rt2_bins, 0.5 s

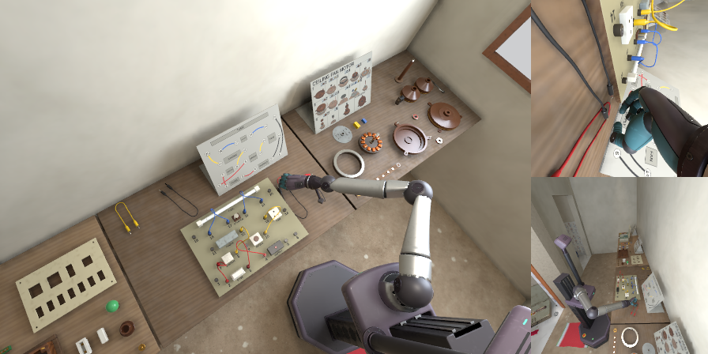R 672 186 35, 76 11 -64, -14 99 0, 8, tips 17 31 107, 18 64 108, 6 43 75, -10 40 66, -21 39 60. Base. Camera 206 566 1323, 35 -20 -91, -31 -95 9

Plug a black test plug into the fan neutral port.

0 128 128 126 128 128 128 233 128 128 128 128 128 128 128 128 128 128 128 128 128 128 128 128 128 128
